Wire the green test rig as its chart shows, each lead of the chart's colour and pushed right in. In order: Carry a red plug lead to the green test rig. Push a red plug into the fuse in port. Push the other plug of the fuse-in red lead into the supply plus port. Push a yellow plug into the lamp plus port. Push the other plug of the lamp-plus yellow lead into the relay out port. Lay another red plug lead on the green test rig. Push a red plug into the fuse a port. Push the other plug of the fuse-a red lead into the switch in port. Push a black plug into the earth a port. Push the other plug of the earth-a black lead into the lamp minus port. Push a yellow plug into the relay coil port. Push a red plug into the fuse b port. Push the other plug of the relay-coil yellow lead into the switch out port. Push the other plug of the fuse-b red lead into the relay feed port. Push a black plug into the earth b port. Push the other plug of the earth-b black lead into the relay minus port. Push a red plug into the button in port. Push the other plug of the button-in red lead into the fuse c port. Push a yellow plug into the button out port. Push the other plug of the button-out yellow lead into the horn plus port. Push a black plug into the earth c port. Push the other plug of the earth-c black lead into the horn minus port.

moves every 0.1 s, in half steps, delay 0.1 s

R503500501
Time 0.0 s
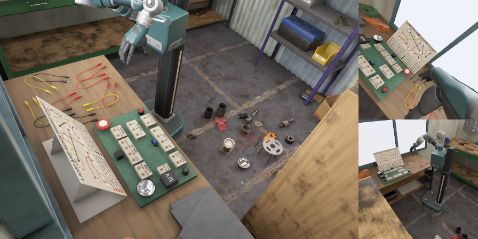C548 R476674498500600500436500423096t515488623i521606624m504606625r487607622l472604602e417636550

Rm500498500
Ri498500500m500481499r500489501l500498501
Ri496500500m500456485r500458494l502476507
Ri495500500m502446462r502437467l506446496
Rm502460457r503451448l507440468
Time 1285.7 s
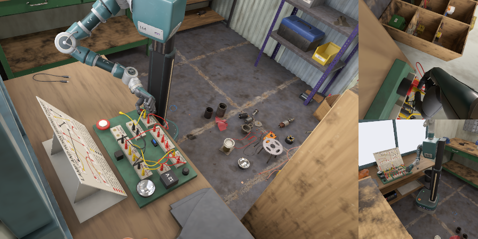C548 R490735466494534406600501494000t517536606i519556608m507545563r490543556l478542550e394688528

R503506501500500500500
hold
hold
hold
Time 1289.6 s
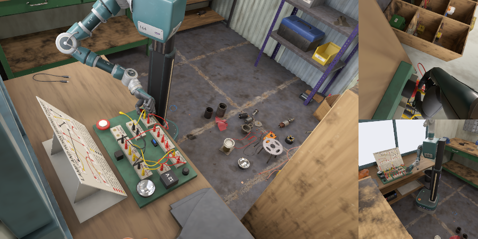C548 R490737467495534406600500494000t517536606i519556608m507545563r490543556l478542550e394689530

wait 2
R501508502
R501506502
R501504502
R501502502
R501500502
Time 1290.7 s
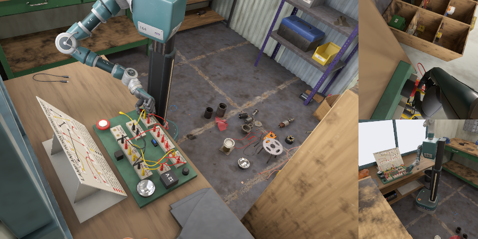C548 R490737467494534406600501494000t519536606i519556608m507545563r490543556l478542550e394689529

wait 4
R503500501
hold
hold
hold
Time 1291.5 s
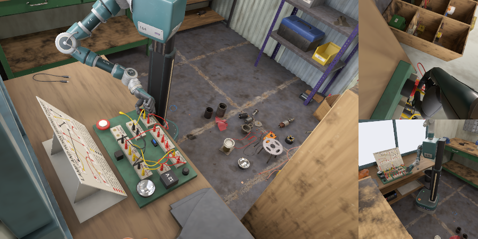C548 R490737467494534406600501494000t519536606i519556608m507545563r490543556l478542550e394689530

Rt502509496i502492496
Rt500502499i500498499
R503498501t500499500i500501500
Rt500498500i499502500
Rt500498500
R502500499t500497501i500502500
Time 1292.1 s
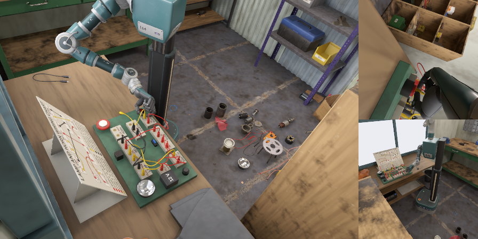C548 R490736467494534406600501494002t519534606i518558608m507545563r490543556l478542550e394689530

Rt499495500i499506499m500499503r500498502l500499502
Rt499497500m500499507r500498504l501498505
Rm500498507r500498507l500499504
Rm499500506l501499506
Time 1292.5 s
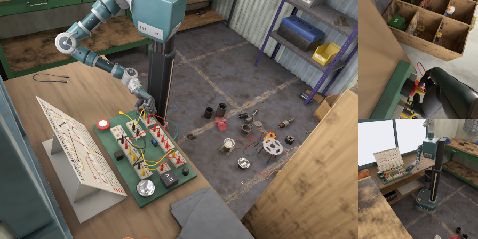C548 R490736467494534406600501494008t518530606i518564607m507543568r490541559l478540554e394689530

Ri500500501m499500504r500500502
Rm500501503r500500502l501499504
Rr500500502
Rl500500501
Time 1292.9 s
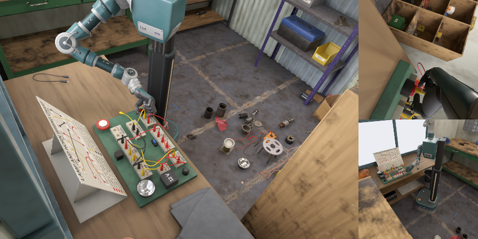C548 R490736467494534406600501494009t518530607i518564608m506543573r490541564l479539559e394689530

Rm500500501r500500502
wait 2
R502496506
R504492511
R503486516504500499500
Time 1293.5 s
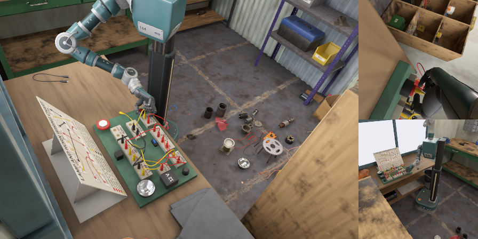C548 R490736468494534406600501494009t518530607i518564608m506543574r490541566l479539560e393689530

R506480517508500499500
R505478513510500499500
R504480511512500498500
R502484506510500499500
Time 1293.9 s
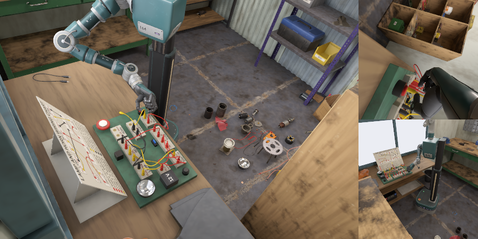C548 R491732470495540408600500494009t518530607i518564608m506543574r490541566l479539560e392686529

R501490502508500499500
hold
R503498501
hold
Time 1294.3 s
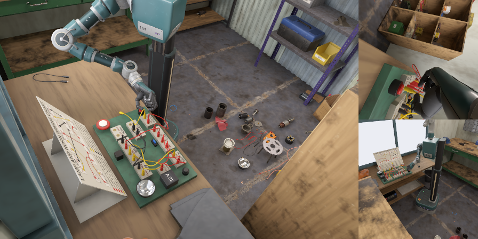C548 R490731471495544410600500494009t518530607i518564608m506543574r490541566l479539560e391684527

hold
R503492503504498501500
R502482506511494501500
R501472508519488500500
R498468511526484502500
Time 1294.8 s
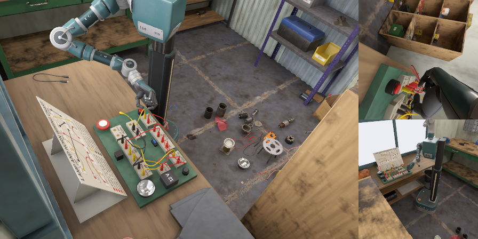C548 R491728472499550413600500499009t518530607i518564608m506543574r490541566l479539560e389678524

R493474511530480502500
R486484509534478505500
R475490508534478507500
R468490511534478507500
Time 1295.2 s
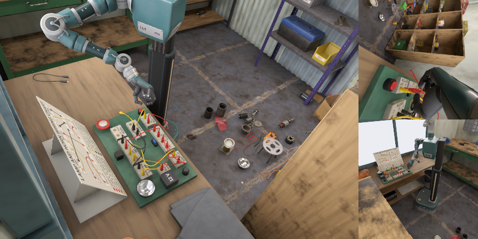C548 R488725474508566425599501512009t518530607i518564608m506543574r490541566l479539560e386663518

R460492514534478507500
R456494513534478507500
R455494511534476507500
R458496506534478507500
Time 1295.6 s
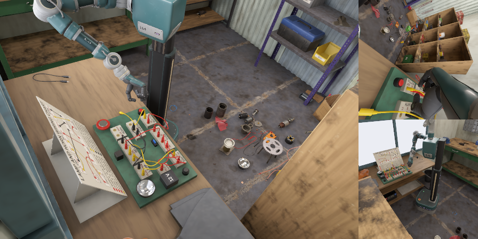C548 R480724478515582444596501528009t518530607i518564608m506543574r490541566l479539560e387636512

R461502503531480511500
R467508503525482512500e560430467
R470512504523484513500e537468479
R461524503526482514500e518500485
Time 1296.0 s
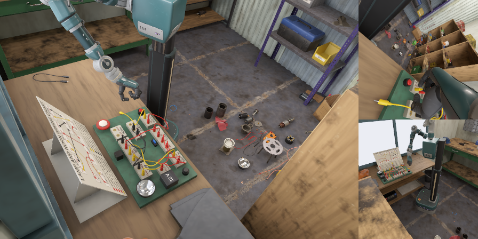C548 R472725479516592464591501541009t518530607i518564608m506543574r490541566l479539560e398615506

R453536499529480518500e516520480
R458546495532478519500e525534468
R470550493529480516500e530546464
R487556494521486512500e521558469
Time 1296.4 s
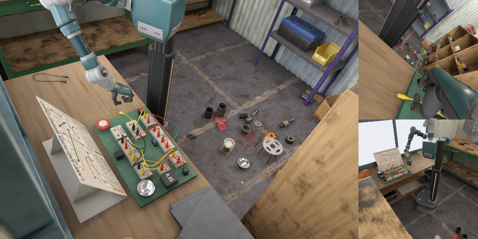C548 R463734479508599488583500555009t518530607i518564608m506543574r490541566l479539560e404620500

R499556496511492507500
R504546499e502552489
R506532498
R504514499
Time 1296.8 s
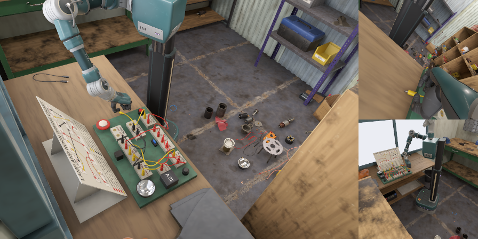C548 R462744479506600493581500558009t518530607i518564608m506543574r490541566l479539560e405630497

R504504499
hold
hold
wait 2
R504502499501502502500e494512502
